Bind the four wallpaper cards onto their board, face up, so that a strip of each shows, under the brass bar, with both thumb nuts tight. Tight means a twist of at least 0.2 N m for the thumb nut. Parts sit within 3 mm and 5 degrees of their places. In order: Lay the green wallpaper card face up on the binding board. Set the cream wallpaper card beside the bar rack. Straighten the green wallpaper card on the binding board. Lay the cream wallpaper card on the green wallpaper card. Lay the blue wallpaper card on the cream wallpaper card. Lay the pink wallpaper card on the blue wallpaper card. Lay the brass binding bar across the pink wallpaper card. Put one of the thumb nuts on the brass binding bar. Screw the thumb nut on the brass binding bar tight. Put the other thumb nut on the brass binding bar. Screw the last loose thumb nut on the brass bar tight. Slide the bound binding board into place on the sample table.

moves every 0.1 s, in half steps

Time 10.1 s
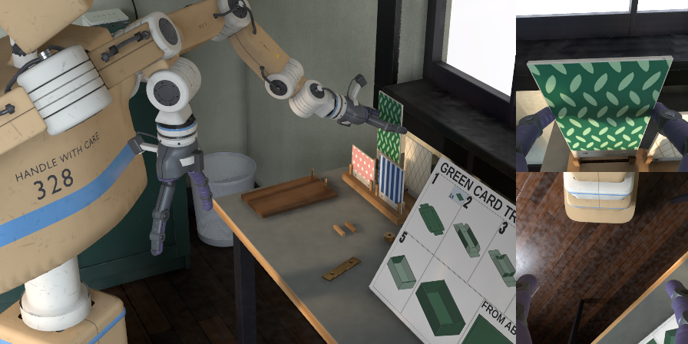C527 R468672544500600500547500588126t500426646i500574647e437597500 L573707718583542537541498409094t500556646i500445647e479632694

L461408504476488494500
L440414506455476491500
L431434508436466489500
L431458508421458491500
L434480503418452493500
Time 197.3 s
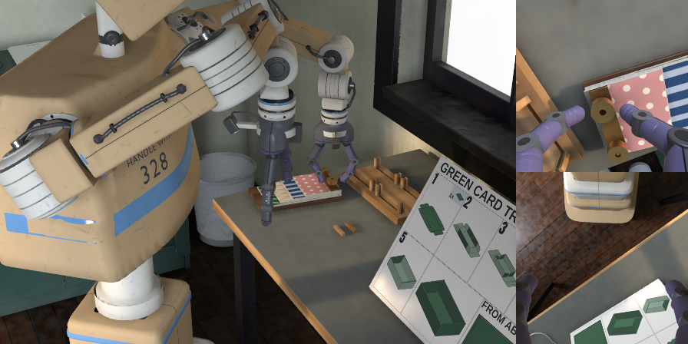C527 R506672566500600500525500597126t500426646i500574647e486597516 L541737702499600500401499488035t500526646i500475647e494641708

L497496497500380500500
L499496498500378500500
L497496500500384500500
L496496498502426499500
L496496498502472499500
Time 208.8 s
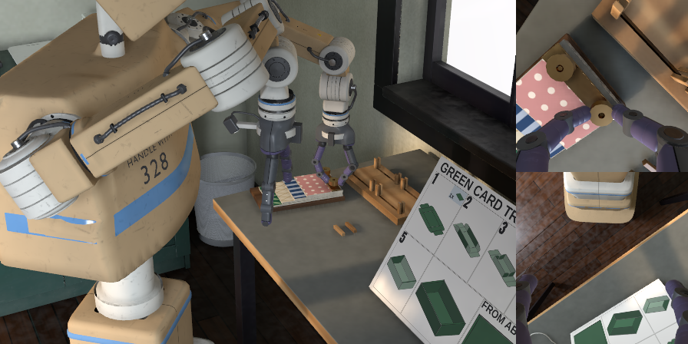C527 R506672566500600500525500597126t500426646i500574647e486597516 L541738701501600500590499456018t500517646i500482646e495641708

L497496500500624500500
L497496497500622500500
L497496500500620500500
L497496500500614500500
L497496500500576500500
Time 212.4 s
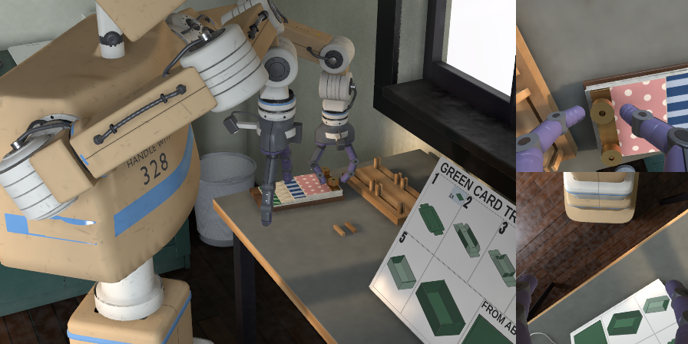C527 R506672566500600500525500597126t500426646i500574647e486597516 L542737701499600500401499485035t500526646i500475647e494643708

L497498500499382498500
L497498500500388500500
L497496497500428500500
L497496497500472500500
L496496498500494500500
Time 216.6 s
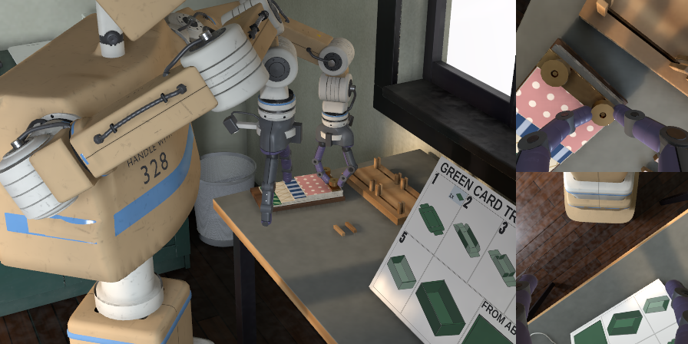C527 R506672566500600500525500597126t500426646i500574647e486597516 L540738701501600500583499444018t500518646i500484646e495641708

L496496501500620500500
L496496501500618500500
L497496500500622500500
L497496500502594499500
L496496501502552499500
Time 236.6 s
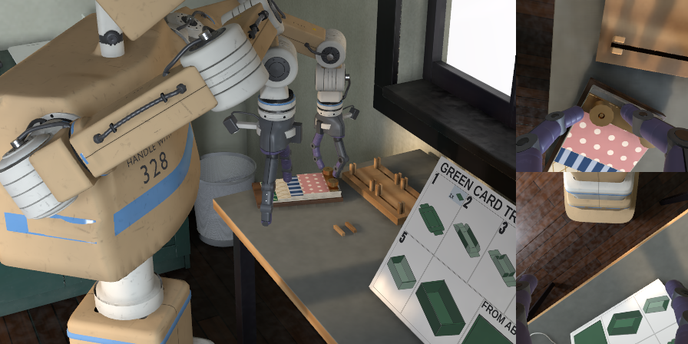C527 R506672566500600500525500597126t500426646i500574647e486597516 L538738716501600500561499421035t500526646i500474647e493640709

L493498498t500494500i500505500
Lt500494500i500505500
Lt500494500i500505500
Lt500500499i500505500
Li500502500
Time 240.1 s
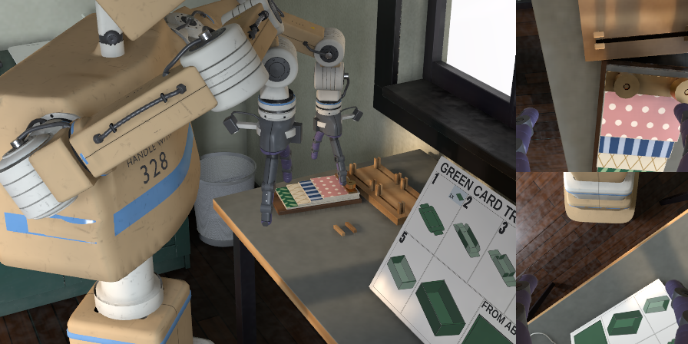C527 R506672566500600500525500597126t500426646i500574647e486597516 L538736716501600500539500408126t500580643i500426647e492639710

L486470493t500496503
L469482479500502500500t500495503
L457488468500516500500
L456486469498538501500
L466486479498546501500
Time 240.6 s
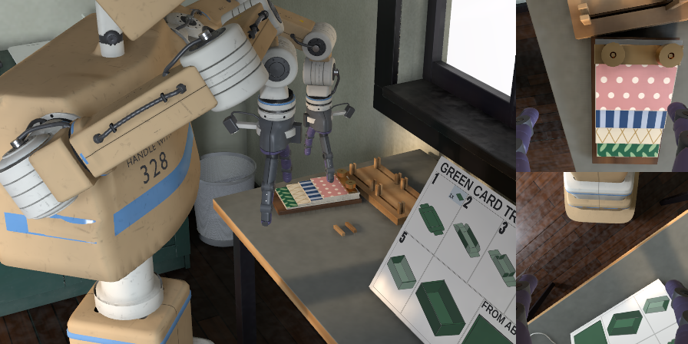C527 R505672566500600500525500597126t500426646i500574647e486597516 L531732711501600500527500404126t500575646i500426647e485635713

L480492488498540501500
L489508493500528500500
L495526497
L497538497
L496542498
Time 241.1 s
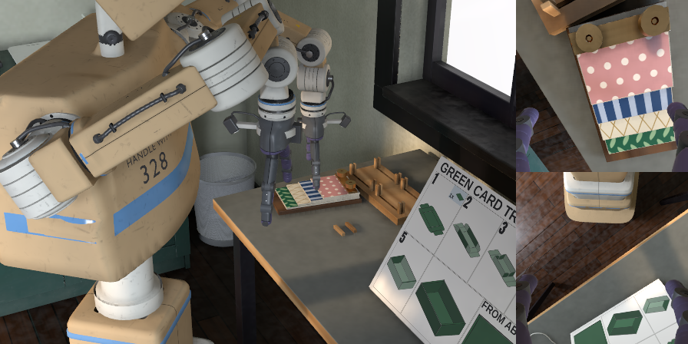C527 R506672566500600500525500597126t500426646i500574647e486597516 L529736710500600500506500400126t500575646i500426647e484636713

L497542497
L497538500
L499530498
L497528497
L498526494t500496502
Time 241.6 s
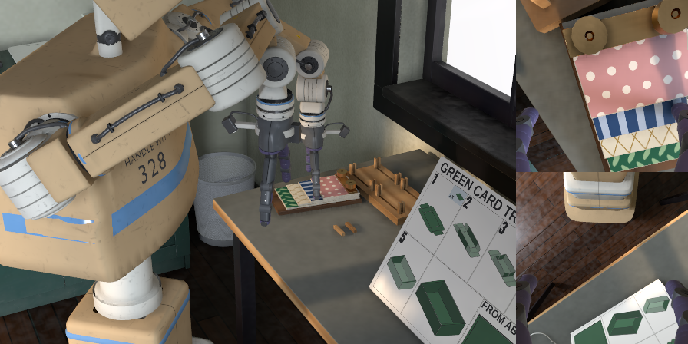C527 R505672566500600500525500597126t500426646i500574647e486597516 L529743710501600495507495400126t500579644i500426647e487638712

L498524494t500494503
Lt500493503
Lt500492504
Lt500491504
L496514493t500491504
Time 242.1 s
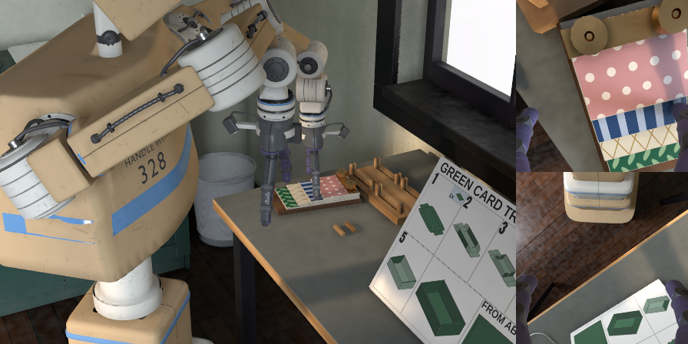C527 R505672566500600500525500597126t500426646i500574647e486597516 L529744710502600492506492400126t500578644i500426647e487638712

L498502494t500490504
L498490494
L497476497t500491504
L502468493511494501500t500493503
L509468479508484501500
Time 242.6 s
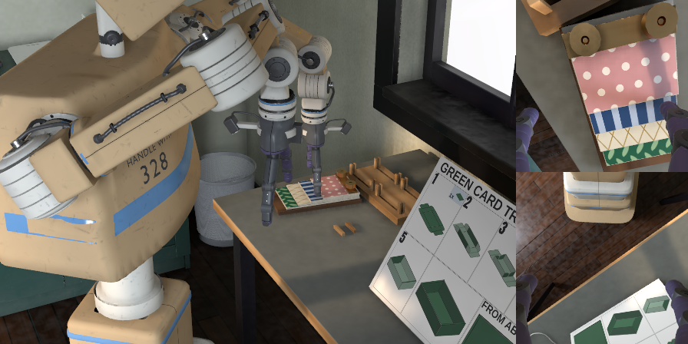C527 R506672566500600500525500597126t500426646i500574647e486597516 L529740709501600498507498400126t500568649i500426647e486637713

L518478466504474502500t500504498
L525494458503470500500t500506497
L523502465500476500500t500506498
L510502481500488500500t500503499
L500498494
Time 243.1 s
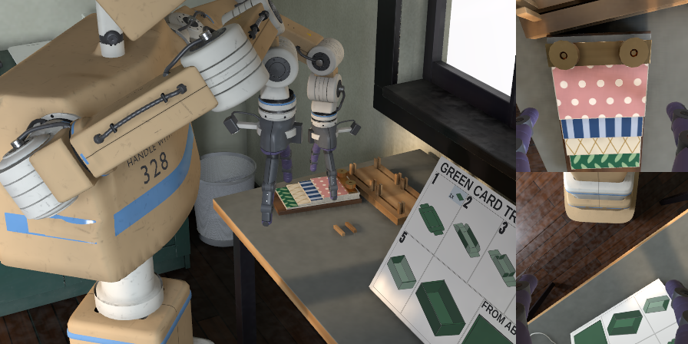C527 R506672566500600500525500597126t500426646i500574647e486597516 L534738701501600499527499404126t500574646i500426647e490639711

hold
hold
hold
L497510500
L496524501
L496530501
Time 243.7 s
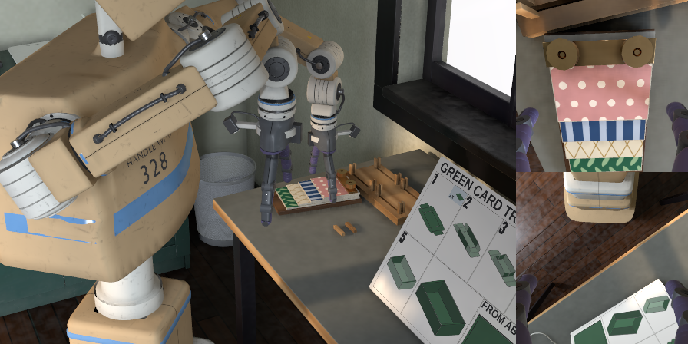C527 R506672566500600500525500597126t500426646i500574647e486597516 L534741702500600499527499404126t500574646i500426647e491640710

L496528498e515508493
L497520497
L499512498
hold
hold
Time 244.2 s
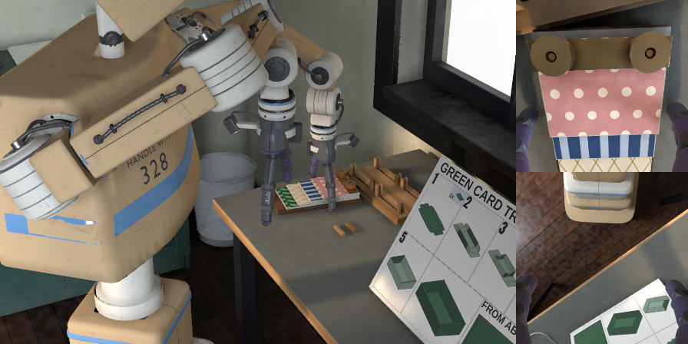C527 R506672566500600500525500597126t500426646i500574647e486597516 L534747702500600499527499404126t500574646i500426647e493641709

L499496498
hold
Lt500495500i500505500
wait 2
Lt500497499i500503499
Lt500497500i500504500
Lt500497500i500504500
Lt500497500i500505500
Lt500497500
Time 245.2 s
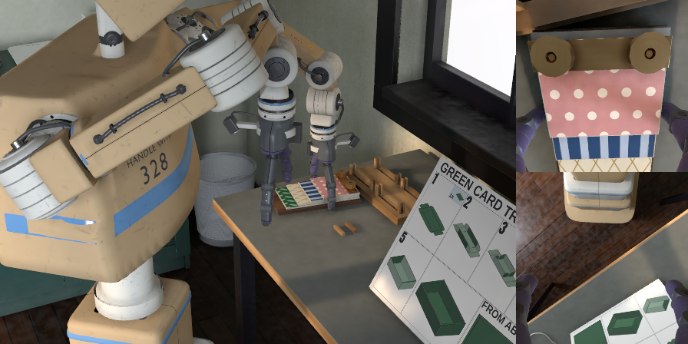C527 R506672566500600500525500597126t500426646i500574647e486597516 L534747702501600499527499404114t500566646i500435647e493641709

Lt500497500i500504500
Lt500501500i500501500
Lt500494502i500511502
Lt500487502i500521502
Lt500481502i500528501
L497496497
Lt500481501i500529500
hold
L496496498
hold
L494496500
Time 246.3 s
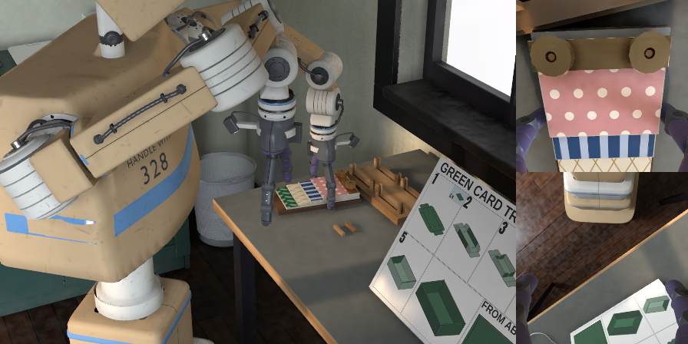C527 R506672566500600500525500597126t500426646i500574647e486597516 L534747702501600499527499404106t500562646i500440647e493641709

L483494499500496500500
L470494499500490500500
L462496498500482500500
L460496499500476500500
L459496501500474500500
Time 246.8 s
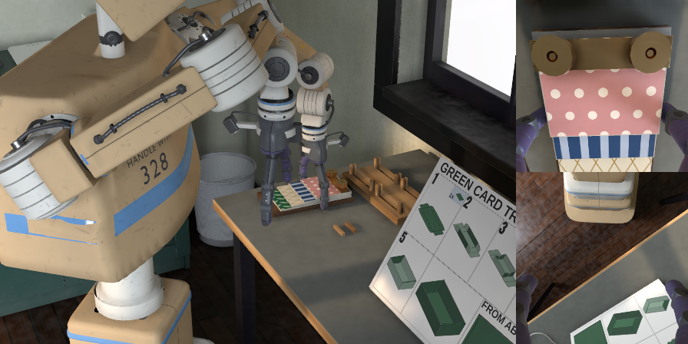C527 R506672566500600500525500597126t500426646i500574647e486597516 L528747702501600500537499407106t500563646i500441647e488639711

L460496499500476500500
L465496498500482500500
L470494499500488500500
L482494500
hold
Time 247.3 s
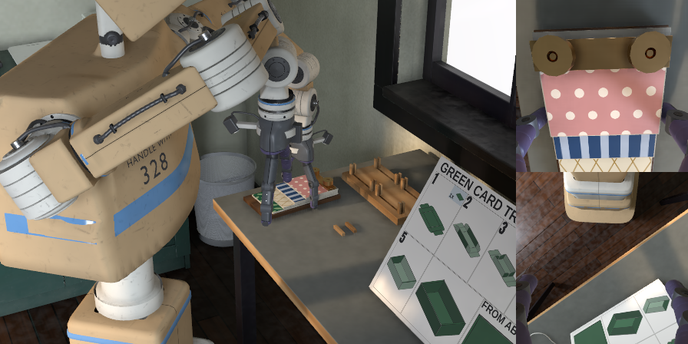C527 R506672566500600500525500597126t500426646i500574647e486597516 L520746702501600500550500413106t500563646i500441647e484637713

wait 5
L499494498
hold
hold
Lt500490501i500514501
Lt500501500i500500501
Lt500502500i500498500
Lt500504500i500496500
Lt500509500i500491500
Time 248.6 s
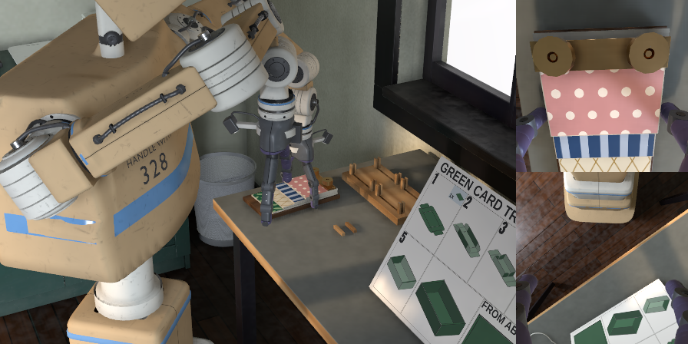C527 R506672566500600500525500597126t500426646i500574647e486597516 L520746702501600500550500413112t500566646i500438647e484637713

Lt500507500i500490500
Lt500503500i500494500
hold
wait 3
L499494498
L497482497
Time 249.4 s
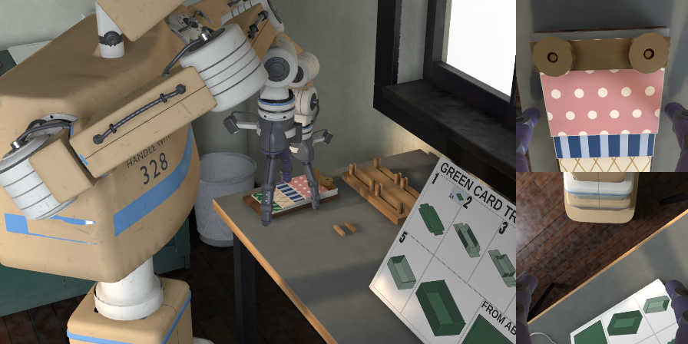C527 R506672566500600500525500597126t500426646i500574647e486597516 L520746702501600500550500413126t500572646i500428647e484637713

L496464498
L497448500
L497434500
L499442498
L499468498
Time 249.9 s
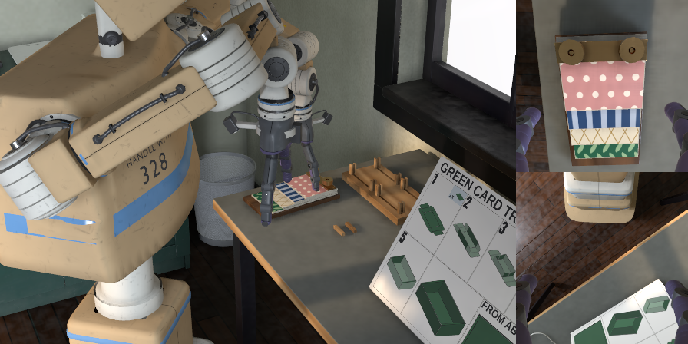C527 R505672566500600500525500597126t500426646i500574647e486597516 L520733702501600500550499413126t500572646i500428647e478633715

hold
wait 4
L497498497
hold
hold
hold
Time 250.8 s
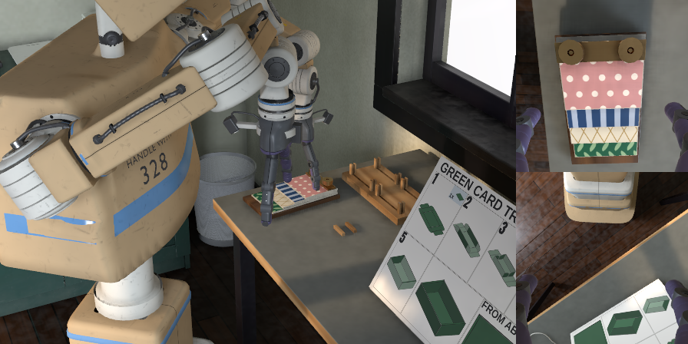C527 R506672566500600500525500597126t500426646i500574647e486597516 L520733702501600500550500413126t500572646i500428647e478633715

L502498509500490500500t500487500i500511500
L510498521500478500500
L519496531500466500500t500490500i500510499
L524494537500458500500t500494500i500510499
L528494539500454500500t500495500i500511500
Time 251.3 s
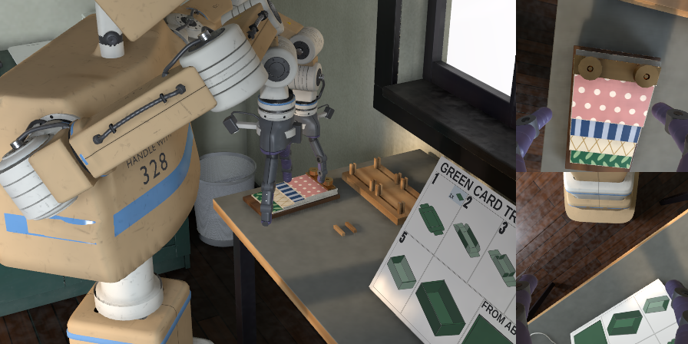C527 R506672566500600500525500597126t500426646i500574647e486597516 L524733707500600500567499426099t500558646i500442647e480633715

L526496541500454500500t500495500i500512500
L521496534502460499500t500495500i500512500
L515498527502470499500t500493500i500511500
L509504514502484499500t500492500i500512500
L501510504t500492500i500512500
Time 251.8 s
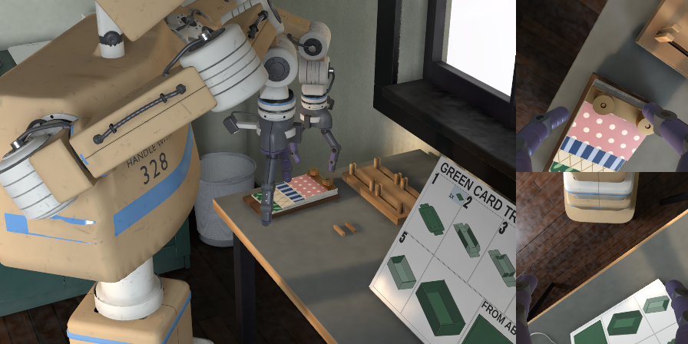C527 R506672566500600500525500597126t500426646i500574647e486597516 L529734715501600500586499450072t500548646i500460647e484635713

L497514500t500492500i500512500
L496514498t500492500i500506500
L497512500t500490500i500505500
L499506498t500488500i500504500
Lt500499500i500502500
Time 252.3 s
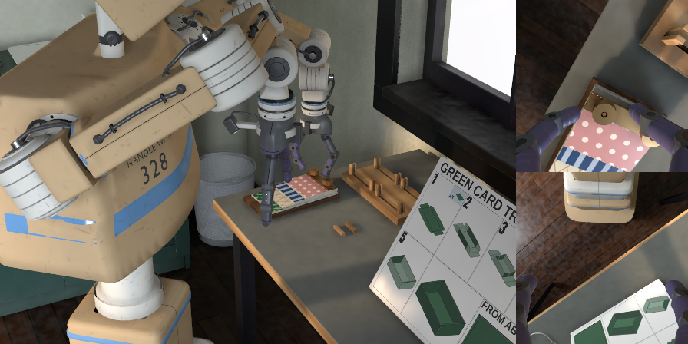C527 R506672566500600500525500597126t500426646i500574647e486597516 L529738715501600500587499450046t500533646i500471647e485637713

L497498497t500496499i500510498
Lt500495500i500501500
Lt500492499i500507498
Lt500495500i500504501
Lt500495500
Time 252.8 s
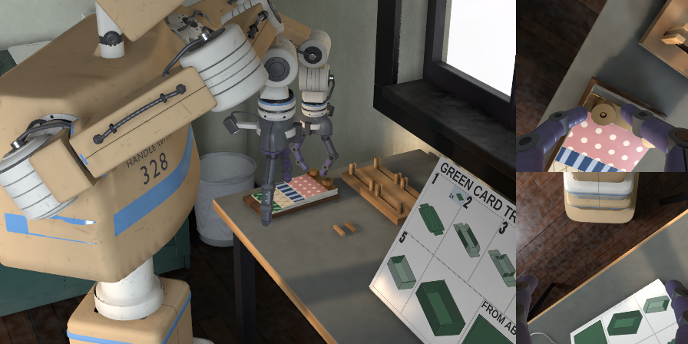C527 R506672566500600500525500597126t500426646i500574647e486597516 L529738715501600500587499450031t500526646i500479646e485637713

L497498497t500496500i500503501
Lt500495500i500505500
Lt500495500i500505500
Lt500496500i500505500
Lt500498499i500505498
Lt500495498i500510496
Lt500491496i500515493
Lt500488495i500519492
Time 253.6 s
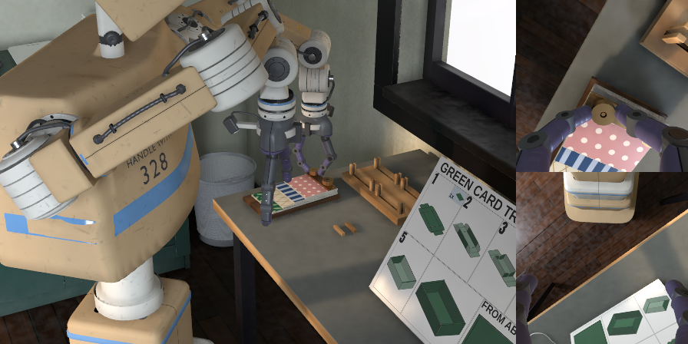C527 R506672566500600500525500597126t500426646i500574647e486597516 L529738715501600500587499450019t500520645i500484646e485637713

Lt500480491i500529485
L499498498t500475488i500536479
hold
L497498500i500536479
hold
L497498500500502500500
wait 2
L497498500500510500500
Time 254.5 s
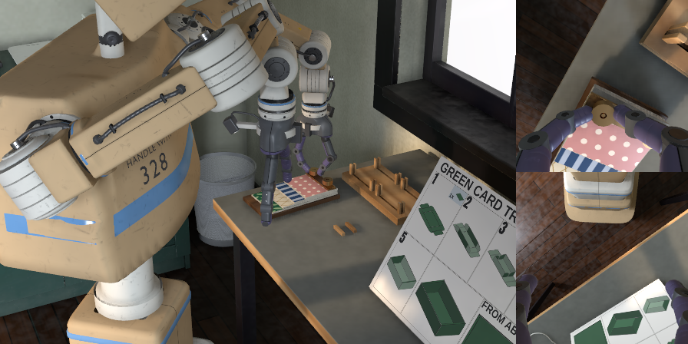C527 R506672566500600500525500597126t500426646i500574647e486597516 L529739715501600500586499450018t500519645i500484646e485637713

L497498500500518500500
L497498500500522500500
L497498497500522500500
L496498498500522500500
L495498497500520500500
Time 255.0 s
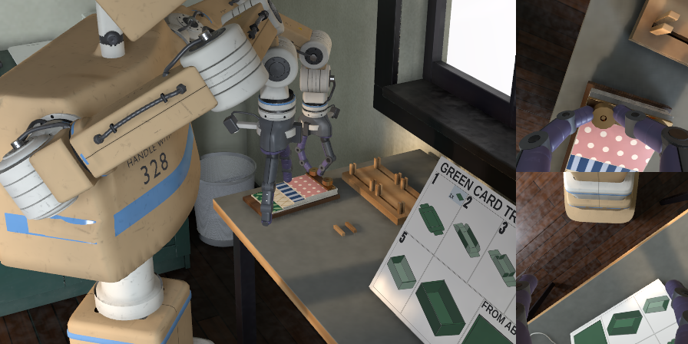C527 R506672566500600500525500597126t500426646i500574647e486597516 L530739716501600500576499435017t500518645i500485646e486637713

L495498497500514500500
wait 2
Lt500481492i500527486
Lt500494498i500510497
L495496497t500501500i500499500
Lt500503500i500497500
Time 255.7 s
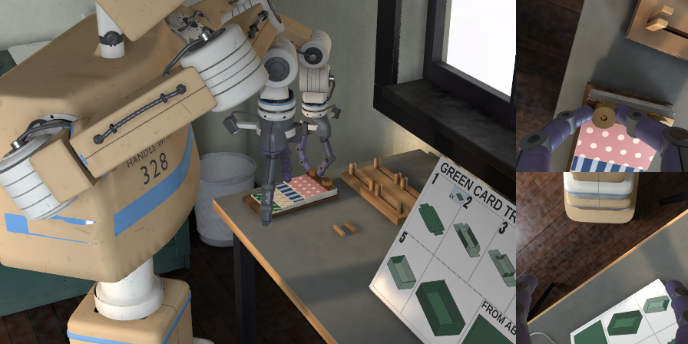C527 R506672566500600500525500597126t500426646i500574647e486597516 L530738716501600500573499431021t500521645i500484646e485637713

Lt500504500i500496500
Lt500508500i500490500
Lt500508500
Lt500502501
hold
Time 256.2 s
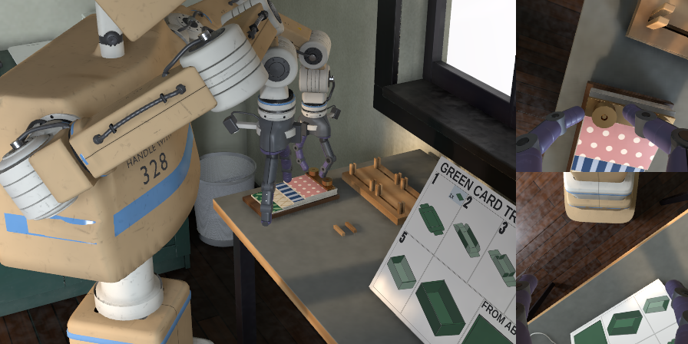C527 R506672566500600500525500597126t500426646i500574647e486597516 L529739716500600500573499431038t500528646i500474646e485637713

L497494497500508500500
L497492497500516500500
L495494497500528500500
L495496497500536500500
L495496497500528500500
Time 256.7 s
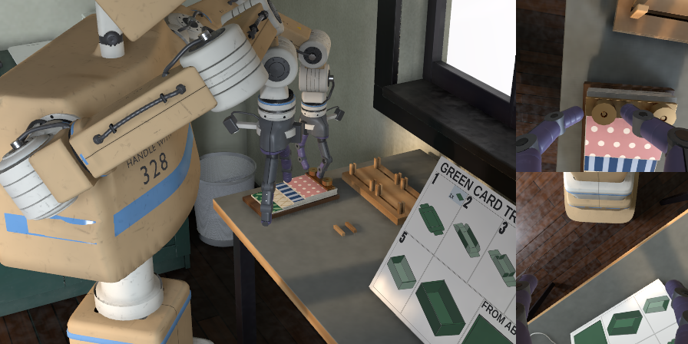C527 R506672566500600500525500597126t500426646i500574647e486597516 L529738715500600500557499418037t500527646i500473646e485637713

hold
hold
hold
L499496498502506499500t500495500i500504501
L500498497502512499500
L499498498500510500500t500495500i500504500
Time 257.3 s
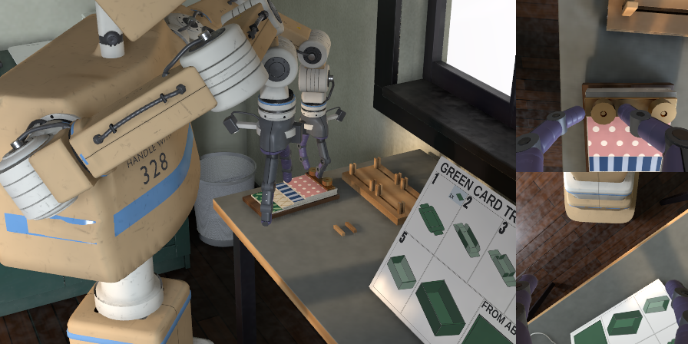C527 R506672566500600500525500597126t500426646i500574647e486597516 L529738715501600500551500414031t500523646i500476647e485637713

L499496498t500495500i500506500
Lt500495500i500506500
Lt500495500i500505500
Lt500500499i500506500
Lt500498499i500501499
Lt500494498i500506498
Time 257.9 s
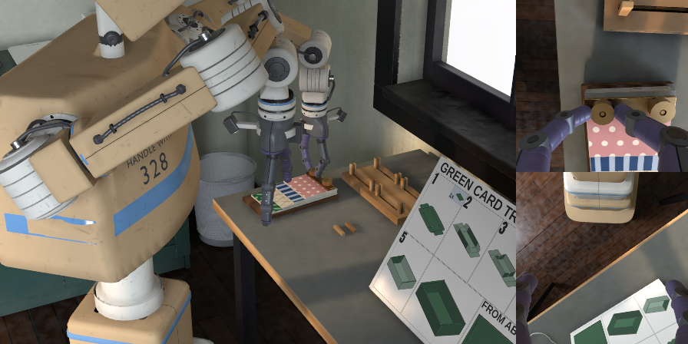C527 R506672566500600500525500597126t500426646i500574647e486597516 L529738715500600500550500413021t500520646i500482647e485637713

Lt500489497i500511496
Lt500485495i500518493
L497498500502502499500t500478490i500529485
Lt500473487i500536479
L496498498500504500500t500474486i500536479
L496500498500506500500t500473486i500536479
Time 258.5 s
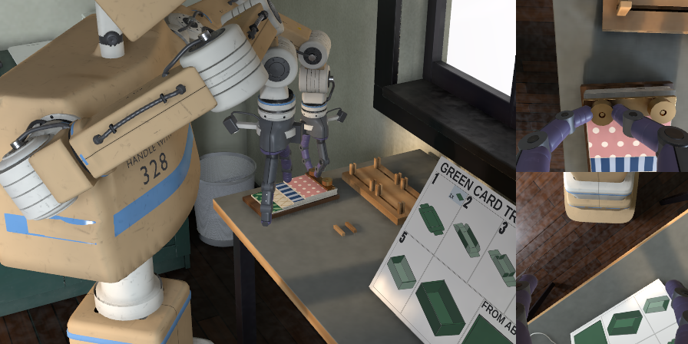C527 R506672566500600500525500597126t500426646i500574647e486597516 L529738715501600500549500413017t500517646i500484646e485637713

L497498500500508500500
L497498500500510500500t500474487
hold
hold
L497498500500506500500
